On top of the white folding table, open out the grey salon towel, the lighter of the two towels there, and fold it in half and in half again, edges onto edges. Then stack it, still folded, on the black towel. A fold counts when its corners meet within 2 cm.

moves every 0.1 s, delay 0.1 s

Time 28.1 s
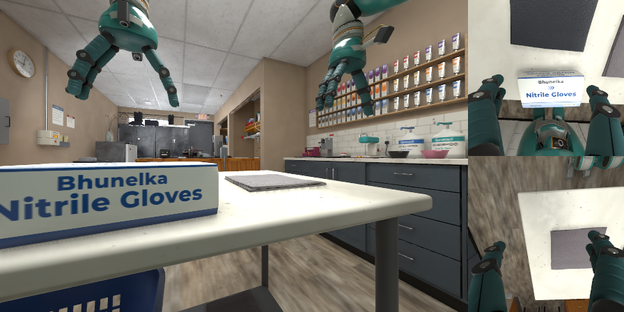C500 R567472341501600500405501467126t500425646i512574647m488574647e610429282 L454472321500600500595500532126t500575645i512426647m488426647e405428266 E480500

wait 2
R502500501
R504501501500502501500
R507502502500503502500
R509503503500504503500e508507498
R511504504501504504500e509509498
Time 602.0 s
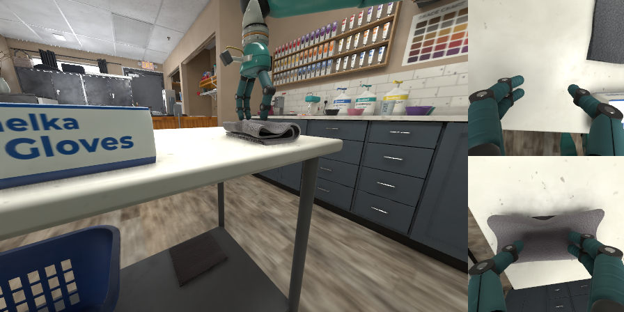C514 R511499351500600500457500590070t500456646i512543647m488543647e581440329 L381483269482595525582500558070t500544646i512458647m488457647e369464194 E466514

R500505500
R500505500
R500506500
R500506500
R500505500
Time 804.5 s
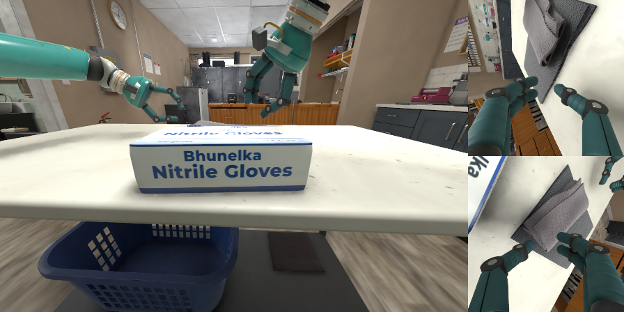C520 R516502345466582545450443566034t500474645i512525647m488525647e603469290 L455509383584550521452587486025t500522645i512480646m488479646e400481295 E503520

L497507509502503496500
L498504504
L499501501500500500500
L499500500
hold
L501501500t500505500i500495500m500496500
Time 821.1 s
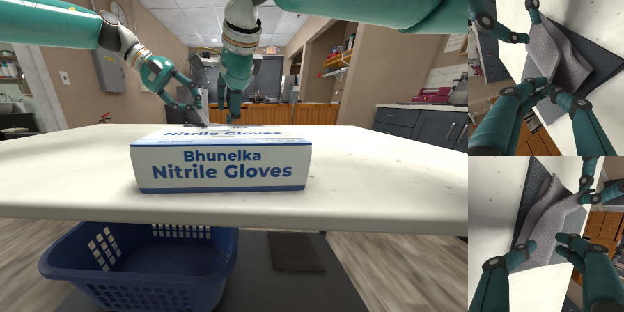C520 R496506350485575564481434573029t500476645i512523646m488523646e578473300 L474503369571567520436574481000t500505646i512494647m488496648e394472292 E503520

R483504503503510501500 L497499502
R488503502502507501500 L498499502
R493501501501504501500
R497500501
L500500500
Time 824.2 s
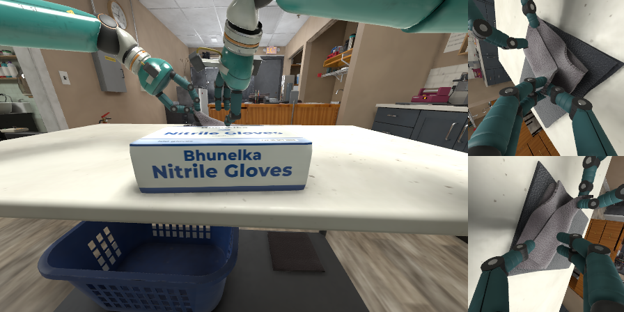C520 R498506350476578559469437571034t500474646i512525646m488525646e581473300 L473505367572567519435574482000t500505646i512494647m488496648e394473292 E503520

R524501497497482499500 L503504497
R525502498497482498500 L502504497
R525502498497482498500 L502503497
R521501498497485499500 L502503497
R517501499498488499500 L502503498
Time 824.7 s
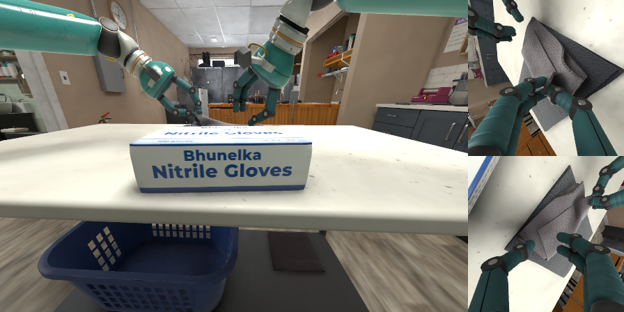C520 R510507347462581544446442560034t500474646i512525646m488525646e599471293 L475506366572567519435574482000t500505646i512494647m488496648e393474291 E503520

R512501499499491499500
R508502499499494499500 L501501499
R505501500
hold
R500500500500500500500
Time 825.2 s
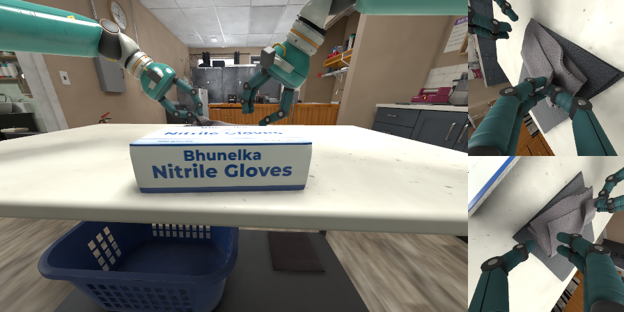C520 R515507347458582538438443554034t500474646i512525646m488525646e604471290 L475507365572567519435574482000t500505646i512494647m488496648e393474291 E503520

hold
R499500500t500499500i500501500m500501500
R497500502498501498500
R495501504496501496500
R493502505495501495500
R493502505495502495500
R493501504496502495500
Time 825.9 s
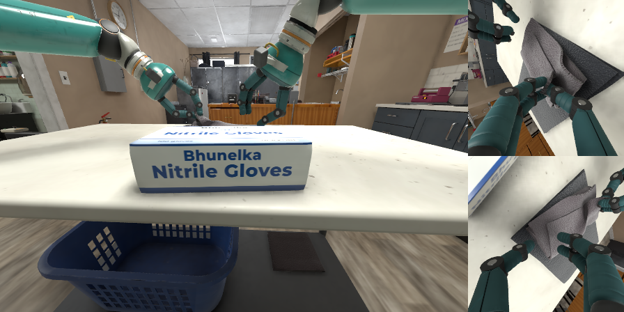C520 R513508348462586534436449558035t500473646i512526646m488526646e600470292 L475507365572567519435574482000t500505646i512494647m488496648e393474291 E503520

R493501504496502496500
R493501504495502496500
R493501505495502495500
R493502505496502495500
R494503504496502495500
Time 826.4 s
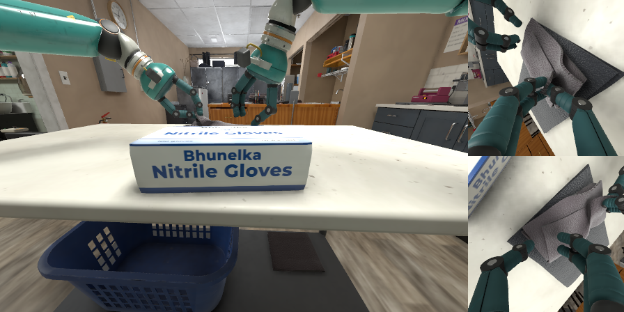C520 R510509351471592528435460564036t500473646i512526646m488526646e590467297 L475507365572567519435574482000t500505646i512494647m488496648e393474291 E503520

R494505504495501496500
R494507504496501496500
R494511504496501496500
R495512504497500496500
R497508503498500498500
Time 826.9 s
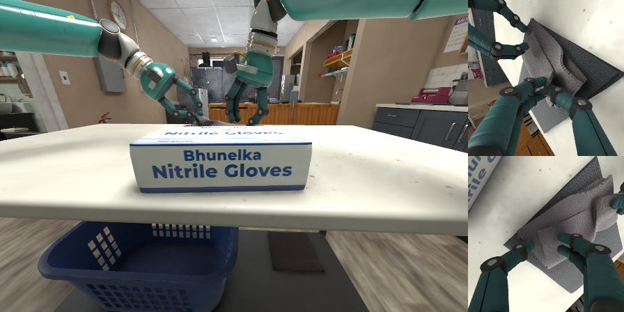C520 R507512353479596520433471569036t500473646i512526646m488526646e580466300 L475507365572567519435574482000t500505646i512494647m488496648e393474291 E503520

hold
hold
hold
hold
R500501500498500498500
R499502500496501496500
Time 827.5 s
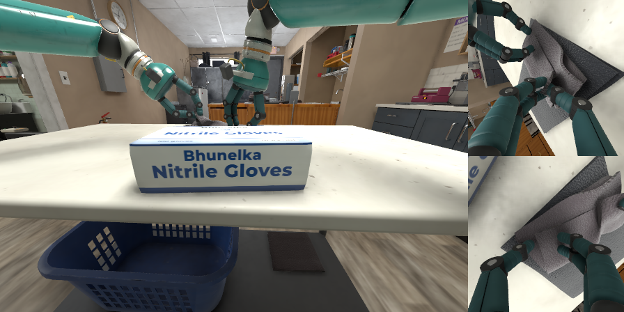C520 R506514354481596519433473569036t500473646i512526646m488526646e578467301 L475507365572567519435574482000t500505646i512494647m488496648e393474291 E503520

R498502500495501495500
R500501501495501495500
R500501501496501495500
R499501500496501496500
hold
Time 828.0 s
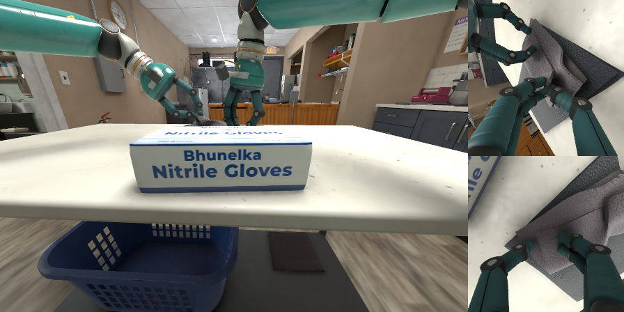C520 R506515354490599511432485572036t500473646i512526646m488526646e570465302 L475507365572567519435574482000t500505646i512494647m488496648e393474291 E503520

R500500500499500499500
hold
hold
R501500499t500505500i500496500m500496500
R502500499501500500500
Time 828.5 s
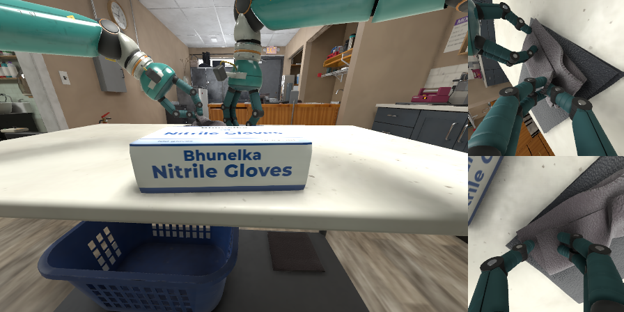C520 R506515354492599509432488573036t500473646i512526646m488526646e568465302 L475507365572567519435574482000t500505646i512494647m488496648e393474291 E503520

R502501498t500505500i500495500m500496500
R501501498501500501500t500505500i500495500m500496500
R501500498t500505500i500495500m500496500
R502500499t500505500i500495500m500496500
R502500499t500505500i500495500m500495500
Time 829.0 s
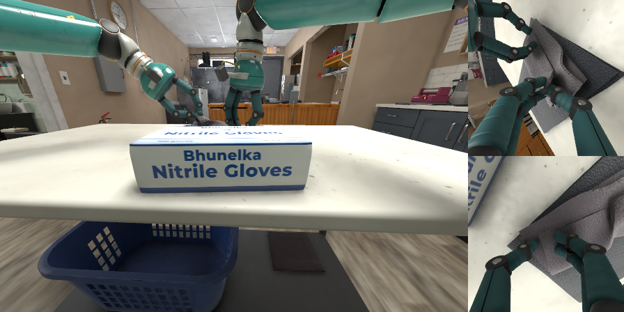C520 R507515353491599510432487573022t500480646i512519646m488520646e571465302 L475507365572567519435574482000t500505646i512494647m488496648e393474291 E503520

R502500498501500501500t500505500i500495500m500495500
R502500498t500505500i500495500m500495500
R502501498t500505500i500495500m500495500
R502501498t500505500i500495500m500495500
R502501498501500500500t500506500i500495500m500495500
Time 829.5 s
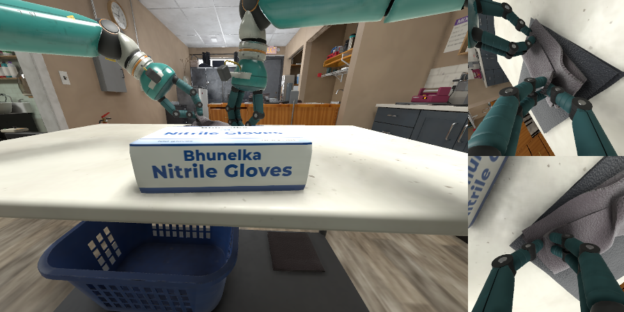C520 R508515352490599511433485572009t500488646i512513647m488514647e573465302 L475507365572567519435574482000t500505646i512494647m488496648e393474291 E503520

R502500498501500501500t500506500i500494500m500495500
R502500498t500506500i500494500m500494500
Rt500507499i500492499m500494499
Rt500503499i500491498m500493499
Ri500495498m500492499
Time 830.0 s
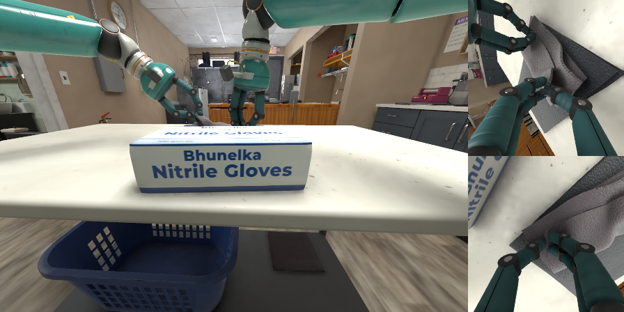C520 R509515351489599512433484572001t500492647i512510649m488510648e575466301 L475507365572567519435574482000t500505646i512494647m488496648e393474291 E503520

hold
Rm500492499
Rt500510496i500491497m500494497
R500500500501500500500t500515493i500487495m500491495
R501498500503500503500t500518491i500484493m500488493
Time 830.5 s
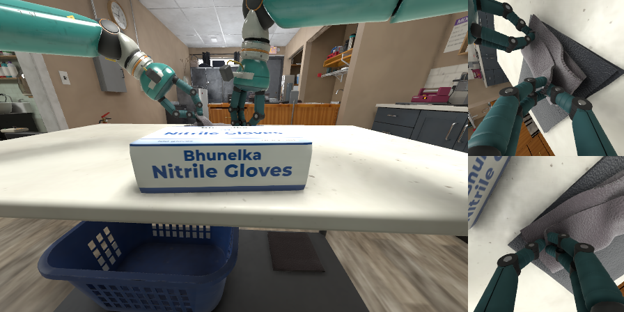C520 R509515351489599512433484572000t500491647i512509648m488506648e575466301 L475507365572567519435574482000t500505646i512494647m488496648e393474291 E503520

R501495499505500506500
R502494499507500506500m500489495
R502494500507500506500
R502495499507500507500
R503496499507500507500 L500501500
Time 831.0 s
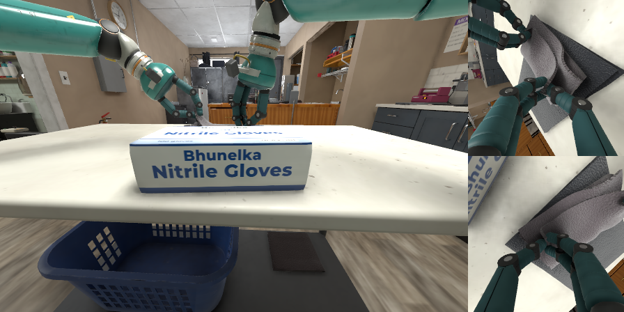C520 R509513351480595523435470570000t500492647i512507648m488505647e583466300 L475507365572567519435574482000t500505646i512494647m488496648e393474291 E503520

R505498498506501506500 L499501499
R505498498506500506500 L499502499
R505499498507500506500 L499502499501500500500
R506499498507500506500 L499502499
R507500497507500507500 L498502499
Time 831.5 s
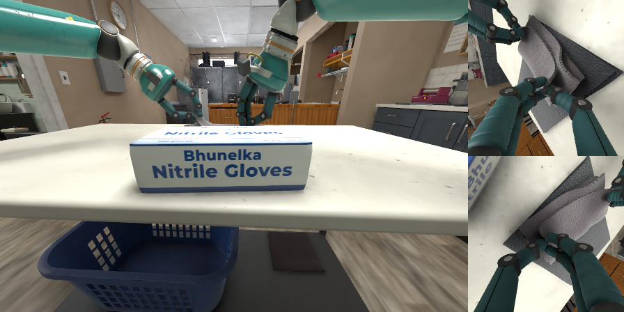C520 R511512350469589534440454565000t500492647i512507648m488505647e593469296 L475508365572567520435574483000t500505646i512494647m488496648e392474291 E503520

R507500497507500507500 L499502498
R506500497507500506500 L499502498
R505499497506500505500 L499502499
R503500498503500503500
hold
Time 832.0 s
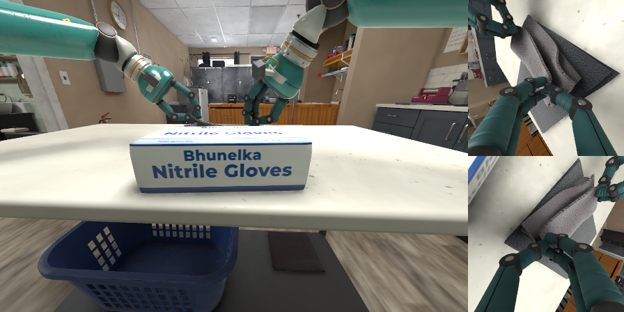C520 R514511348459580544446440559000t500497645i512506647m488499645e603473290 L474509364572567520435574483000t500505646i512494647m488496648e391475290 E503520

R500500500
R500500500500500500500
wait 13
R501501497501500501500 L499500498
R502502495 L499501496499501501500
R502502494501500501500 L500501496499501502500
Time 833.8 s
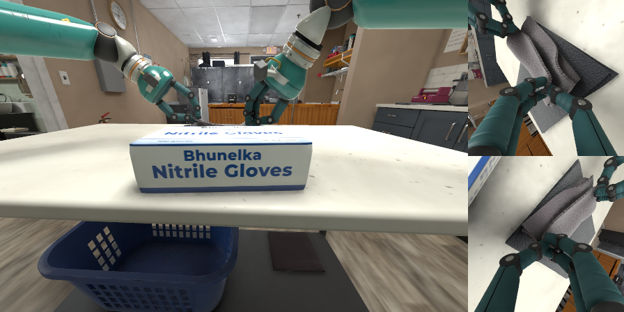C520 R514512348458579545446439558000t500497645i512506647m488499645e605473289 L474509363572567520435574483000t500505646i512494647m488496648e391475290 E503520

R501502494501500501500 L500500496500501503500
R502502495501500501500 L499501496500502503500
R502502494501500501500 L500501496499502502500
R502502494 L500501496499501502500
R502502494501500501500 L500500495499501502500
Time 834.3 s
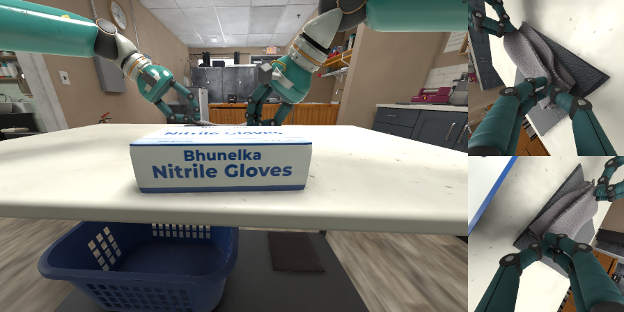C520 R515513344457578546447437557000t500497645i512506647m488499645e607475287 L474510361569570517432571484000t500505646i512494647m488496648e391474290 E503520

R502502494 L499500496499501502500
R502502494501500501500 L499500496499501502500
R501502497 L499500498500501502500
hold
L500500500
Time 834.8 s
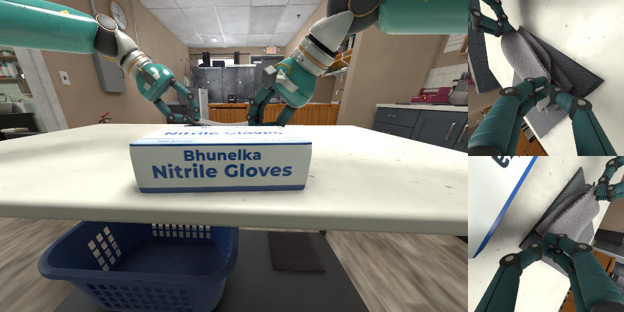C520 R516514342456576548449435556000t500497645i512506647m488499645e610476285 L474510359567573515429568484000t500505646i512494647m488496648e391472290 E503520

hold
Lt500485492
L500499500t500492495i500506496m500506496
L501498501t500506498i500495498m500494498
L502498501t500515499i500488499m500486499
L503498501t500517500i500487500m500484500
L503498500t500513500i500489500m500487500
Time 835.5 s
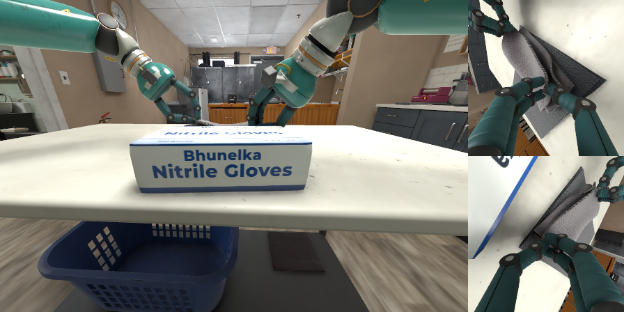C520 R516514342456576547448435556000t500497645i512506647m488499645e610476285 L475510360567573515429568484004t500510645i512489646m488491646e391472290 E503520

L503498500t500505500i500495500m500494500
L503498500i500499500m500499500
L503498501499501500500t500499500
L503498501i500501500
L502498501500500500500
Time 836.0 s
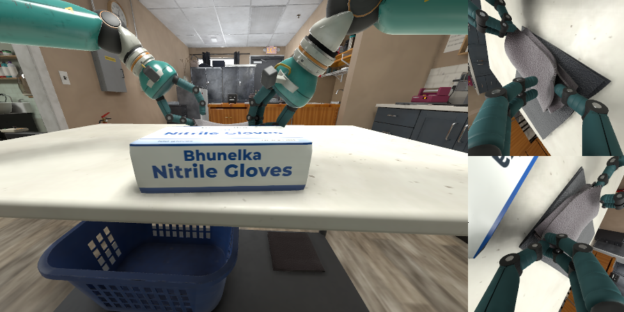C520 R516514342456576547448435556000t500497645i512506647m488499645e610476285 L476508360567573514429568484025t500522645i512479647m488480647e393472291 E503520

L501499500
hold
hold
L495500501
L490500502
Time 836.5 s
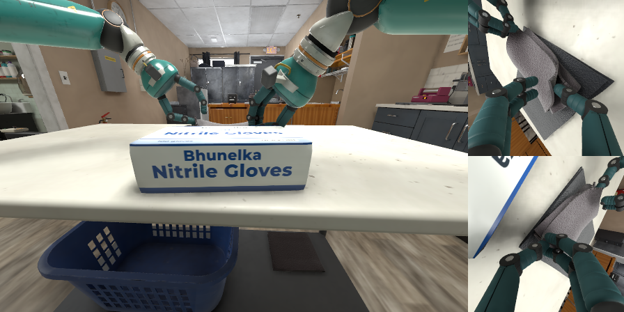C520 R516514342456576547448435556000t500497645i512506647m488499645e610476285 L477508360567573514429568484025t500521645i512480647m488480647e393472292 E503520

L487500502
L487500502
L488499503
L488499503
L488499503
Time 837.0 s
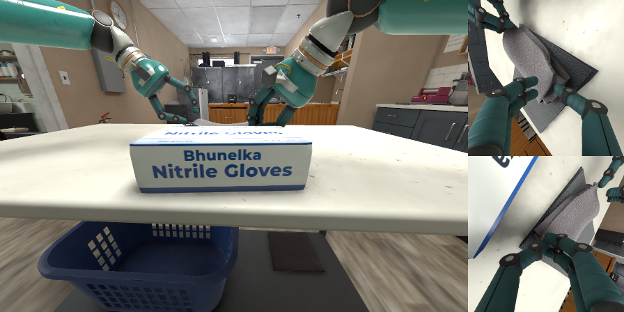C520 R516514342456576547448435556000t500497645i512506647m488499645e610476285 L470508361567573514429568484024t500521645i512480647m488480647e391471290 E503520

L488499503
L488499504
L489499504
hold
L498500500
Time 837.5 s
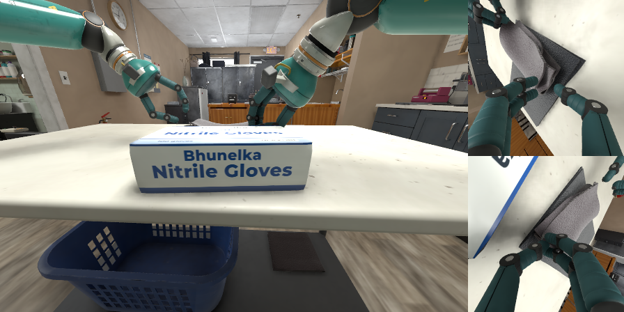C520 R516514342456576547448435556000t500497645i512506647m488499645e610476285 L464507363567573514429568484024t500521645i512480647m488480647e390471289 E503520

hold
hold
L503499501500502503500t500505500i500496500m500495500
L506498502500506506500t500507500i500493500m500493500
L508497502500509509500
L509496502500510511500
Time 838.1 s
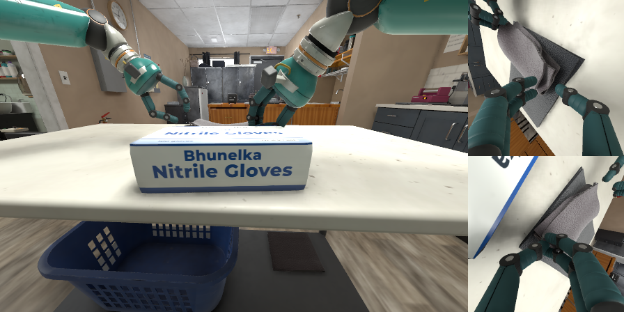C520 R513516341456576547448435556000t500497645i512506647m488499645e607478285 L462509363564576512425565487031t500525645i512477647m488477647e390472290 E503520

L510496502500511512500
L511496503500511512500
L511496503500511512500
L510497502500511512500
L510498502500511511500
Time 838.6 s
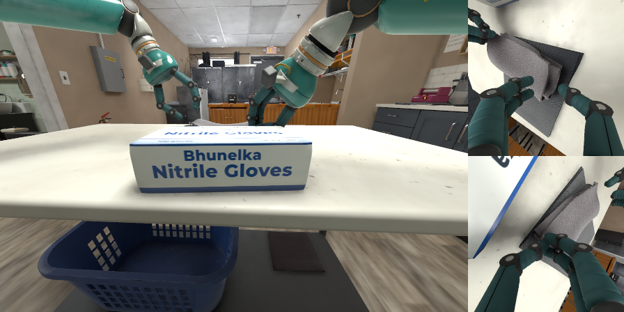C520 R516514342456576547448435556000t500497645i512506647m488499645e610476285 L470505364548588500412548504038t500528645i512473647m488473647e405465300 E503520

R499500500 L511499502500510512500
R497500502 L511504502501507514500
R496501503 L510509502502503514500
R496501502500500499500 L507512501502500512500
R497501502 L505513501502499509500
